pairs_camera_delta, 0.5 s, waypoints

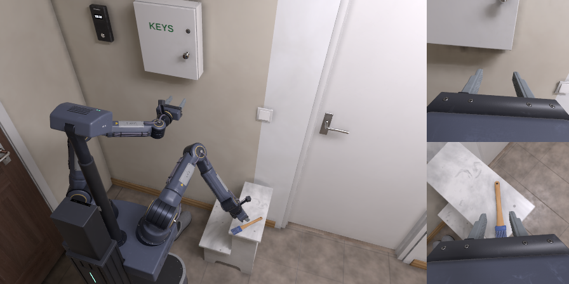R 177 414 1801, 44 46 77, 48 61 -64, 45. L -175 -203 1561, 31 -66 69, 95 22 -22, 60. Camera 2156, 0 -72 -69

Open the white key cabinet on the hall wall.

R: position x=+32 y=+62 z=+78 | L: position x=+0 y=+0 z=+0
